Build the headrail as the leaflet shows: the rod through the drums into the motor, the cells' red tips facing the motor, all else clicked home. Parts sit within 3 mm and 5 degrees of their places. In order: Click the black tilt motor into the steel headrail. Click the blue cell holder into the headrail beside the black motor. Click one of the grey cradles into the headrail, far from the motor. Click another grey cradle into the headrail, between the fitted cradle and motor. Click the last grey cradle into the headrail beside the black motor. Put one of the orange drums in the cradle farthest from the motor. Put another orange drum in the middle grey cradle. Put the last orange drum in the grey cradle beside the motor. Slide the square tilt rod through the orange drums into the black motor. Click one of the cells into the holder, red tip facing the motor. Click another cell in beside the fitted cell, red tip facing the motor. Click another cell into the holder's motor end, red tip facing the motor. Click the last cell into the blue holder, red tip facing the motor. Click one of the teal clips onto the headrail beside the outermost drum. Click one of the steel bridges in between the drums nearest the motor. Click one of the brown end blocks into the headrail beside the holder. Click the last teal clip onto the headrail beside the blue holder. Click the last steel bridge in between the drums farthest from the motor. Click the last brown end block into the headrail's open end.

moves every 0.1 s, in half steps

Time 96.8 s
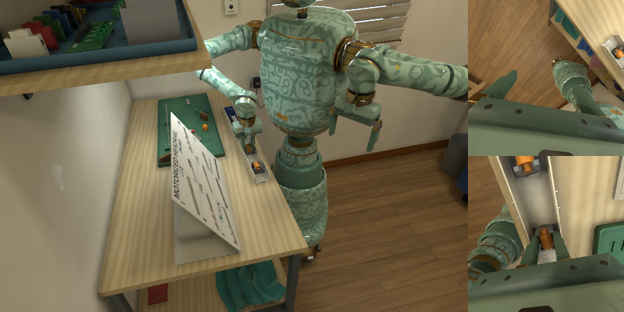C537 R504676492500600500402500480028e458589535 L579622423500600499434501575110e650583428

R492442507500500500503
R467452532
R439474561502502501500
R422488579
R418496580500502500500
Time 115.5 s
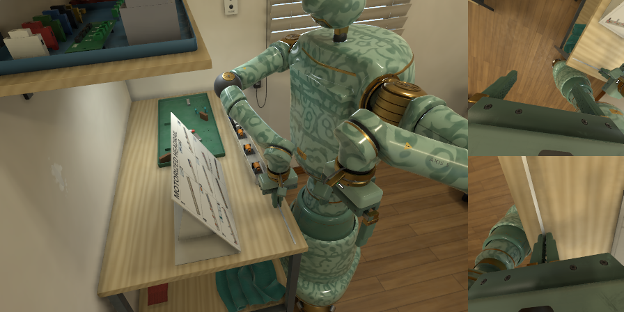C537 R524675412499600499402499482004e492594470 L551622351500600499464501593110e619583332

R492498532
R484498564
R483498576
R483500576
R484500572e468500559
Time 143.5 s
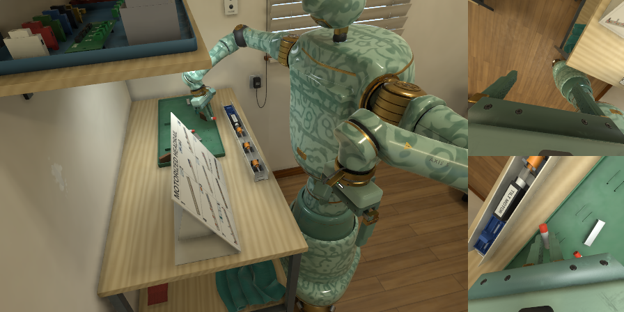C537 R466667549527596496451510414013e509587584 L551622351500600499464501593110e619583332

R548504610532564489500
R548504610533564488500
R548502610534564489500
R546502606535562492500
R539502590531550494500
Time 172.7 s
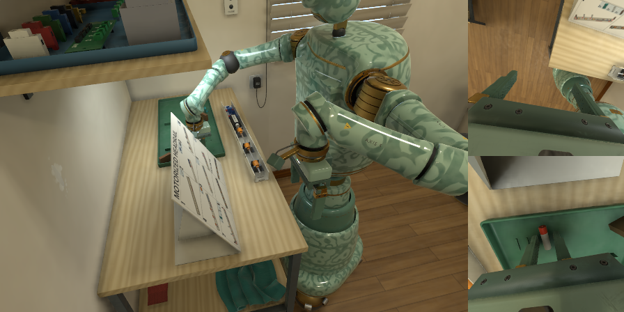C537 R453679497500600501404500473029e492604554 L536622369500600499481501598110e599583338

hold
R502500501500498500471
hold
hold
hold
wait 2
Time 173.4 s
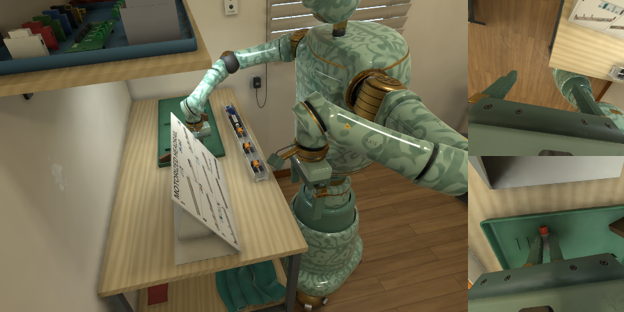C537 R453679497500600501404500472013e492604554 L536622369500600499481501598110e599583338

R502462501
R505428509
R519436543502502494500
R536464577503504487500
R545486600504504483500
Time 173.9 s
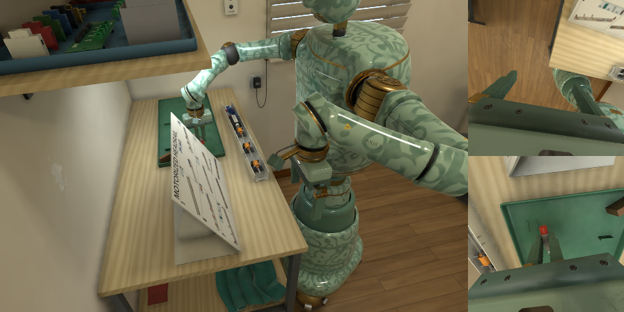C537 R458667506503600502404504473013e494597563 L536622369500600499481501598110e599583338

R549498608505504481500
R551502610506504479500
R552504611506504479500
R551504610505504481500
R552504611505504481500
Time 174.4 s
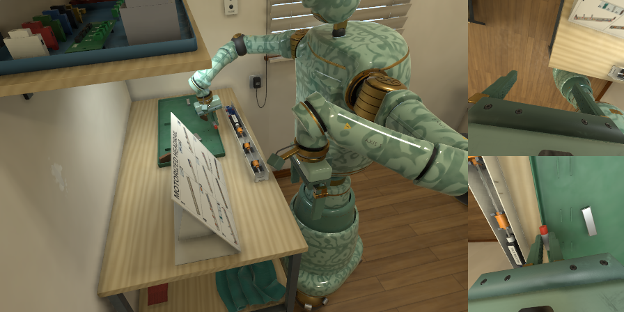C537 R471668535520598505405521477013e505595584 L536622369500600499481501598110e600583338

R552502611505504481500
R551502610505504481500
R551502610506504479500
R550502607508502481500
R541502589507502485500
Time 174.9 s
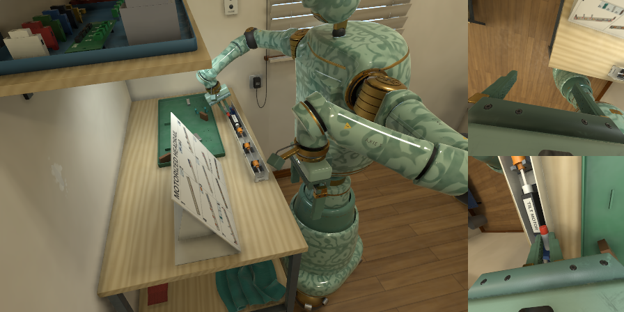C537 R486668564537593508409538482013e520593598 L536622369500600499481501598110e600583338

R530502565503502490500
R515500535502502494500
R506500512
hold
hold
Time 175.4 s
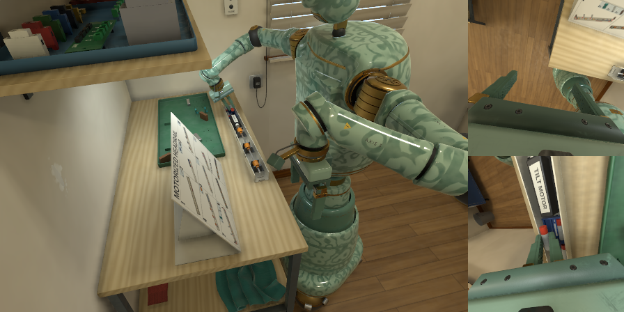C537 R490668573542591509411542484013e525593601 L536622369500600499481501598110e599583338

R504508498
R507516495
R505524497
R503526500e494504495
R502518504e497502498
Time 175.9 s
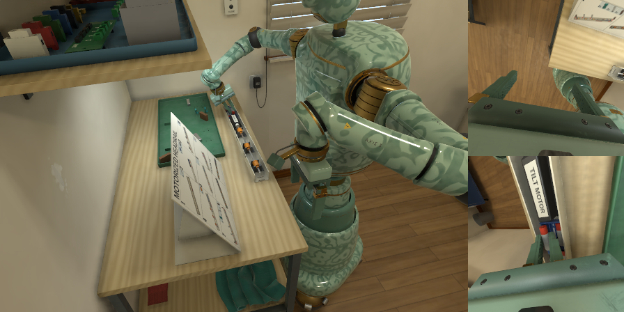C537 R491673572542590509411543484013e524594600 L536622369500600499481501598110e599583338

R501510506e500502500
R501508506
R500504503500500500514
R502502501500500500503
hold
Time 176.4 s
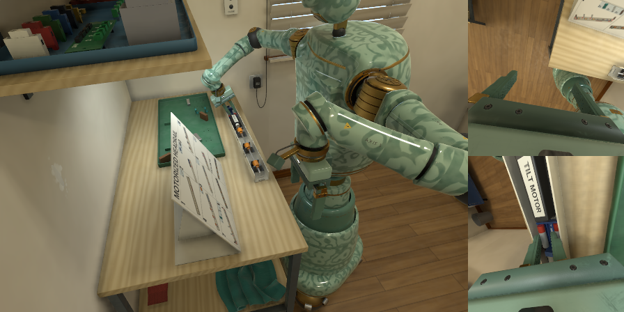C537 R491675573541591509411542484016e524594600 L536622369500600499481501598110e599583338

hold
hold
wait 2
R502498501
R503496500
R500490500
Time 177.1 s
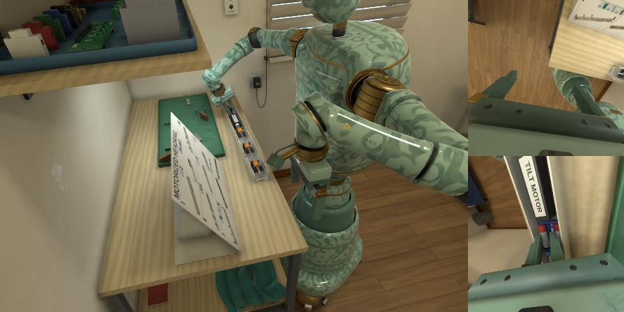C537 R491675573542591509411543484016e524594600 L536622369500600499481501598110e599583338

R496486499499500504503
R494492495494500523500
R495498493491500544503
R497500495488502554500
R495498493486502553500
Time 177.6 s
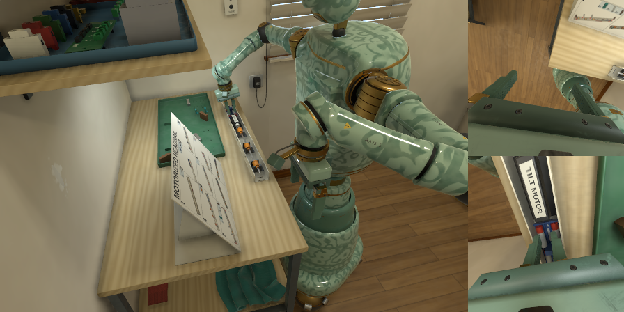C537 R490674572510599503402511483020e536591607 L536622369500600499481501598110e599583338

R495504496491500534500
R497510500
R499516504
R500516503
R502514504
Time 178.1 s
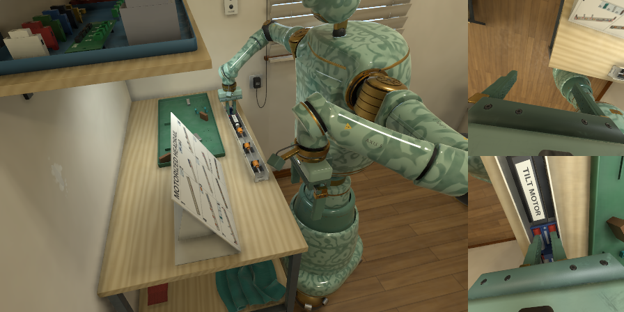C537 R489676572500600501402500482020e541590609 L536622369500600499481501598110e599583338

hold
hold
R501476506
R494446508
R465448515
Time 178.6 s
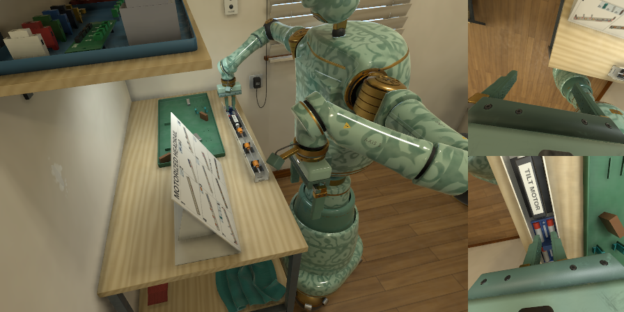C537 R487669574500600501402500482020e543588610 L536622369500600499481501598110e599583338

R432472525
R411488531
R406494535502500501503
R406494535e440506473
R410494533500502503500
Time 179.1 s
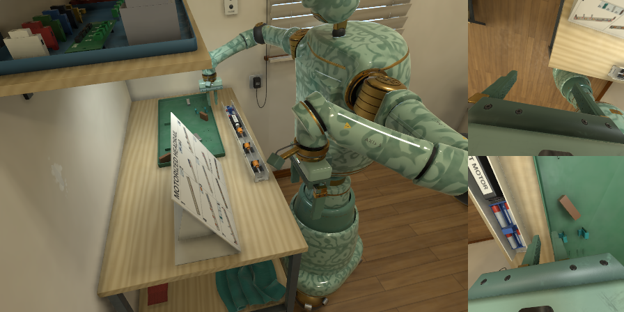C537 R464666583500600500402500482023e530591604 L536622369500600499481501598110e599583338

R426494528
R448496520
R473496512
R492498504
hold
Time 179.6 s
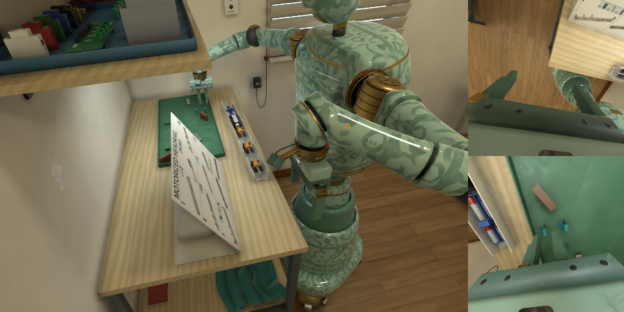C537 R454665586500600500401500483023e522592599 L536622369500600499481501598110e599584338

hold
R503520502
R504538501499502502500
R503542500
R502534501
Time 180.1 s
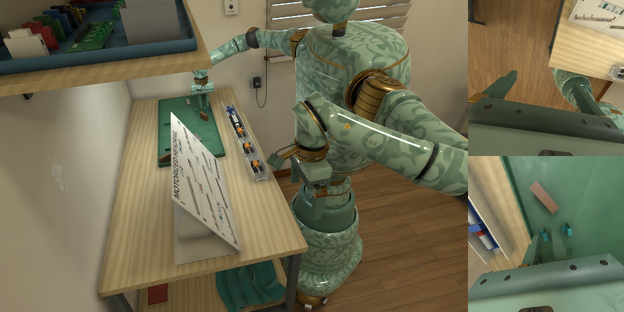C537 R455673587499600500401499484023e522594599 L536622369500600499481501598110e599584338

R503520500
R501508498
R500502500
hold
hold
R500500500500500500477
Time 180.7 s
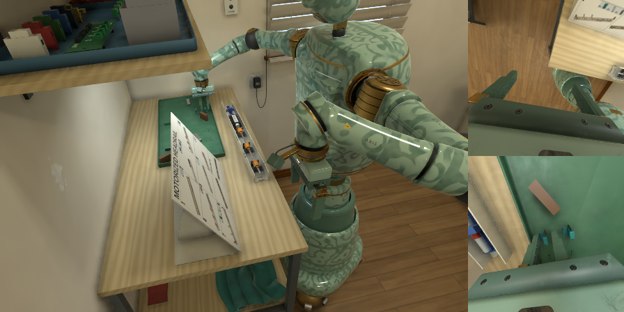C537 R455675587499600500401499484023e521595599 L536622369500600499481501598110e599584338

hold
hold
hold
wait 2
R502458497
R509424489
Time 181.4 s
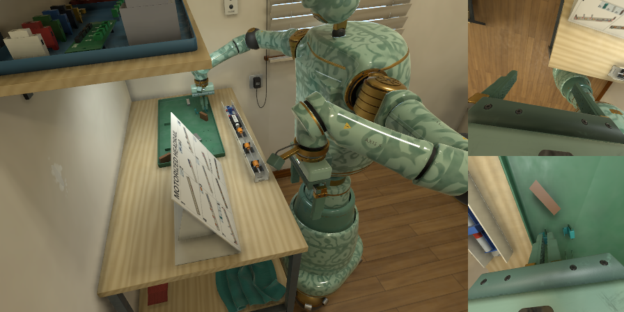C537 R455671586499600500401499484008e522594599 L536622369500600499481501598110e599584338

R527438453
R545468415
R555488398501500498500
R559496391
R560500389e486498492
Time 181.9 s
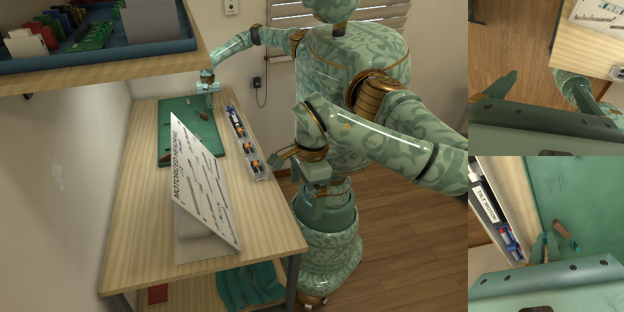C537 R465663565498600501401498484008e525591601 L536622369500600499481501598110e599584338

R561500388e474496484
R560500389500498497500
R560502389
R560500389
R560500389
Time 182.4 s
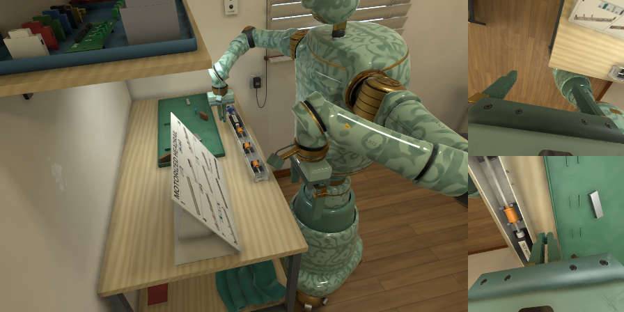C537 R480663534499600501401499483008e515592594 L536622369500600499481501598110e599584338

R560500389
R558500392498498499500
R558500392
R559500394
R560500392500500497500
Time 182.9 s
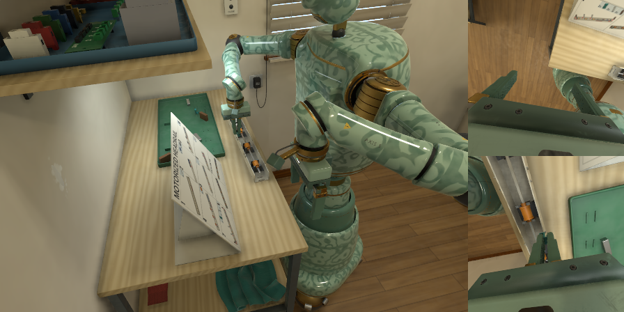C537 R496663504499600501402499482008e497594573 L536622369500600499481501598110e599584338

R558500392
R556500391
R559500391498498499500
R559500391
R554500394
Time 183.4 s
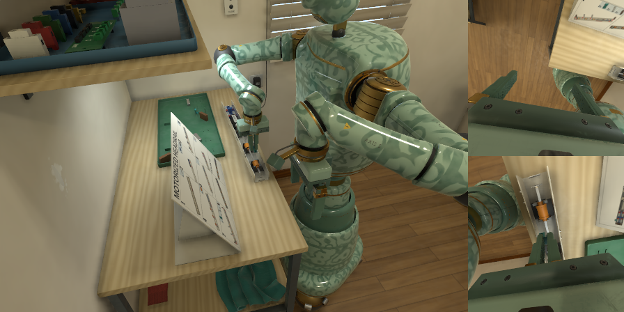C537 R511664473500600502402500482008e487595538 L536622369500600499481501598110e599584338

R545500411
R535500433
R520500465
R506500489
hold
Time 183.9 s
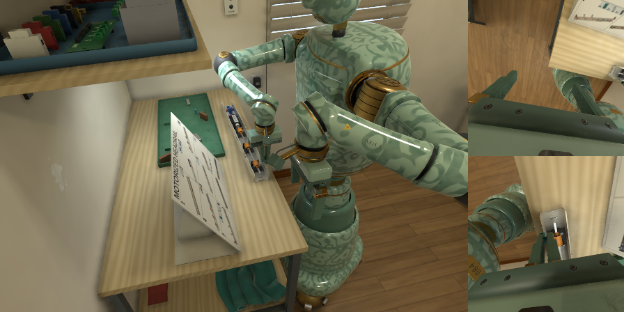C537 R518664458500600501402500482008e489595521 L536622369500600499481501598110e599584338

hold
hold
hold
R507506501498500506500
R514510498495498509500e505512491
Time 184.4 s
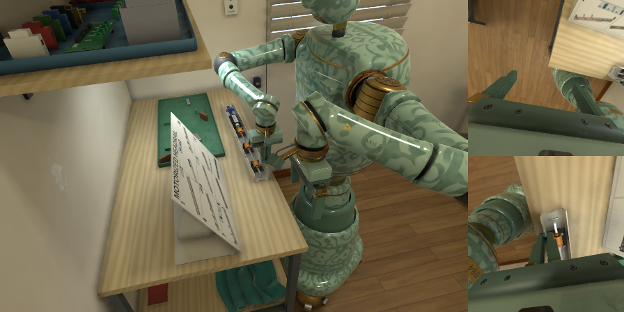C537 R519665458497600500402497482008e489595520 L536622369500600499481501598110e599584338

R510508497497498508500
hold
R502506501
R500512500
R498514499
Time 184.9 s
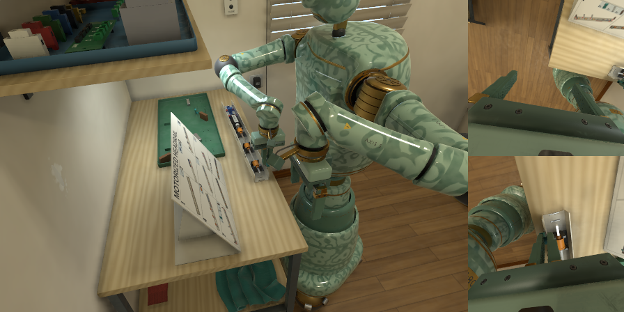C537 R520668458495600499402495481008e489597520 L536622369500600499481501598110e599584338

R498512499
hold
hold
hold
R500510500
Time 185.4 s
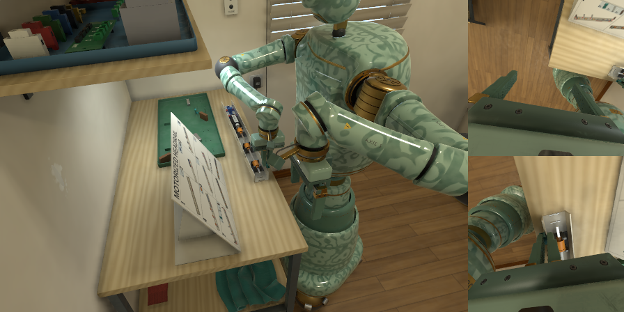C537 R520669458495600499402495481008e490599520 L536622369500600499481501598110e599584338

R500518500
R500514500498500499500
R502506501
R502506501501500496500
R500510500501500493500
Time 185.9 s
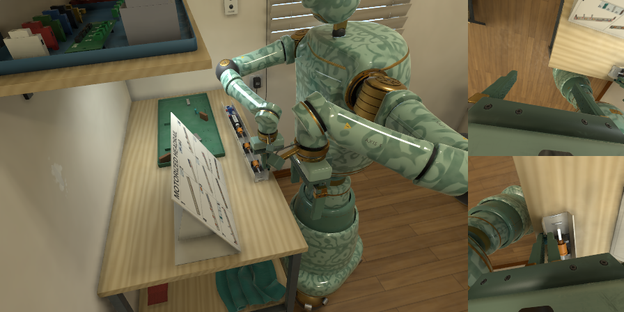C537 R520673458498600499402498481008e490601520 L536622369500600499481501598110e599584338

hold
hold
hold
R501498498501500498515
R501498498501500498507
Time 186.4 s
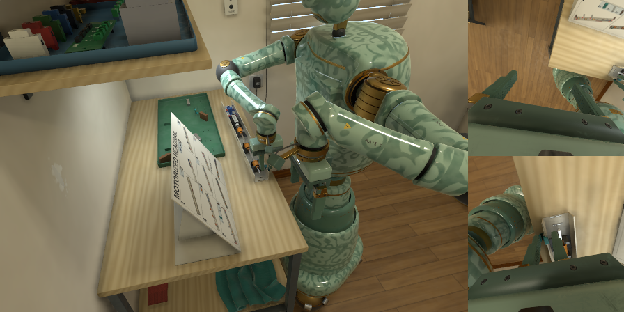C537 R520673457500600500402500481023e490603521 L536622369500600499481501598110e599584338

hold
hold
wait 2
R500480503
R495464506500500500503
R467470532500496500500
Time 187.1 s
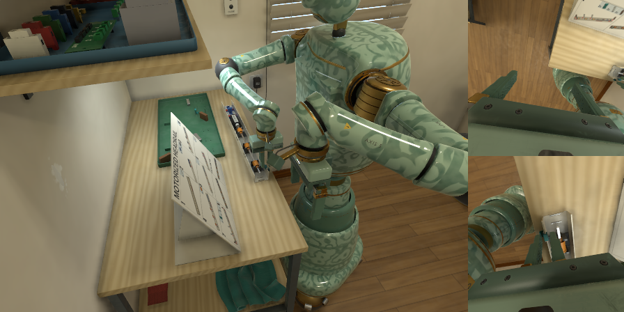C537 R519669458500600499402500481018e489599521 L536622369500600499481501598110e599584338

R436484561502492501500
R419492576500492500500
R414494579500490500504e504502608
R414496579502490501500
R415498578502490501500
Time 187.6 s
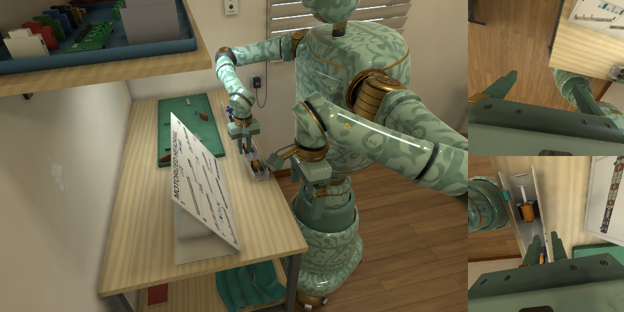C537 R498666478500600500404500473022e489598548 L536622369500600499481501598110e599583338

R414500579502490501500
R414498579502492501504
R414498579502492501500
R412498578500490503500
R411498580500490503500
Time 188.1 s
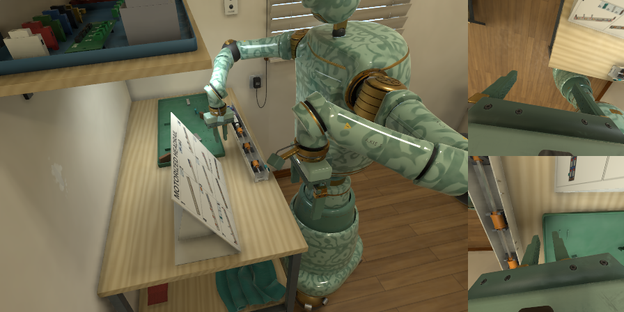C537 R475666501500600500407500464026e495597568 L536622369500600499481501598110e599583338

R414498579502490501504
R414498579502490501500
R415498575502490501500
R429498564502492501500
R448498546500494503500
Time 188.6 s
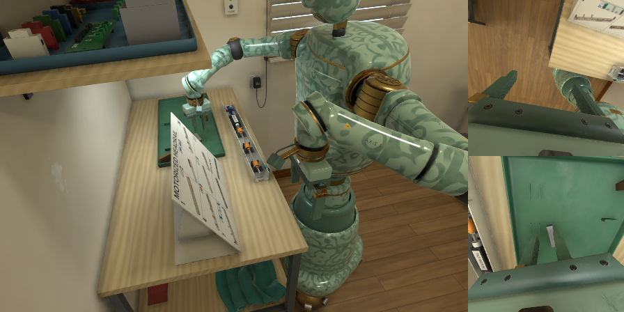C537 R453665522500600500410500456030e499597574 L536622369500600499481501598110e599583338

R473498524
hold
hold
R500500500500500500500
hold
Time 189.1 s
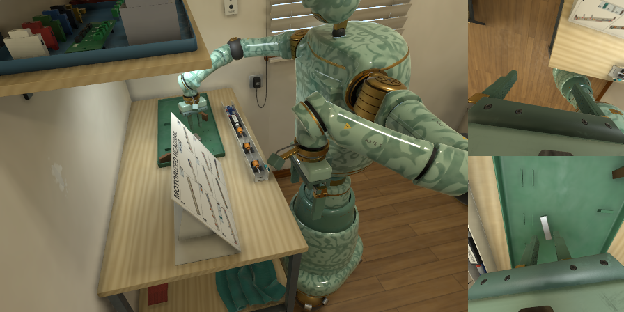C537 R449665525499600500411499454030e499597575 L536622369500600499481501598110e599583338

hold
R501526498
R498552499500502500500
R497560500
R498552499
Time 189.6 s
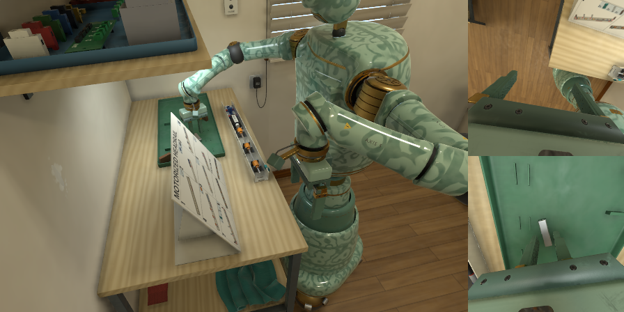C537 R449674525500600501411500455030e499602573 L536622369500600499481501598110e599583338

R500532500
R500512500
hold
hold
R502498501500500500470
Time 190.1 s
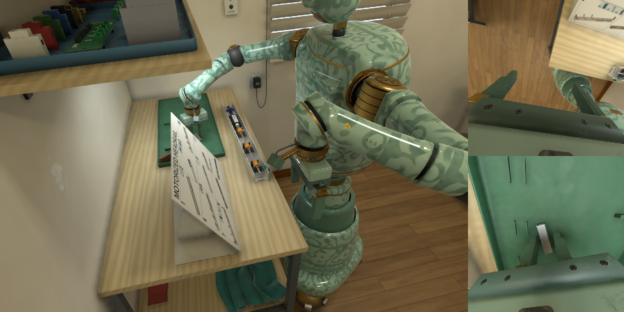C537 R449679525499600501411500455030e499604572 L536622369500600499481501598110e599583338

hold
R500498500
hold
hold
hold
R502462501
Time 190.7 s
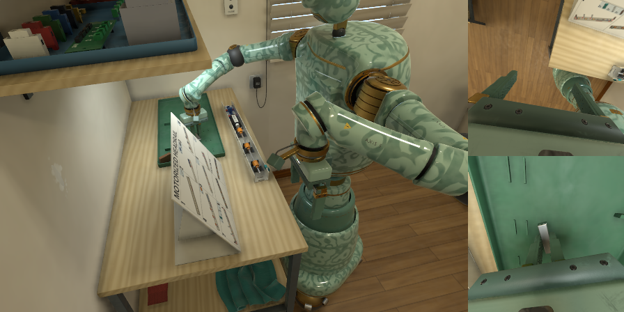C537 R449679525499600501411500455015e499604572 L536622369500600499481501598110e599583338

R508430499500494500500
R542436492500472500500
R578460483500448500500
R600482477501432498500
R612496474500426497500
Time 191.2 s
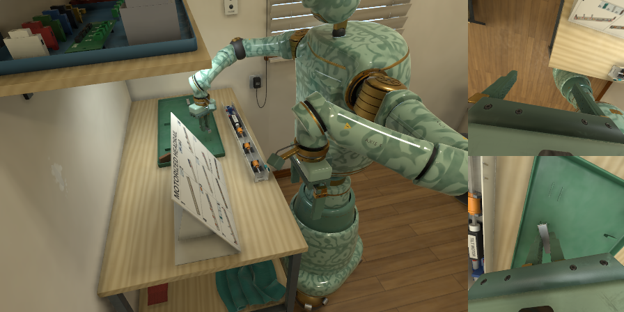C537 R463666522498600500431499428015e503599580 L536622369500600499481501598110e599583338

R616502473500422497500e517500521
R616502473501422498500
R615504474501422498500
R612504474500424497500
R593502480500436497500
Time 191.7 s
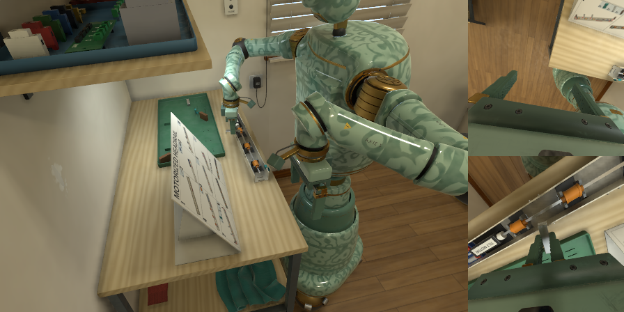C537 R493667514499600501497501400015e506601583 L536622369500600499481501598110e599583338

R569502484500454497500
R539502490500474497500
R512500497
hold
hold
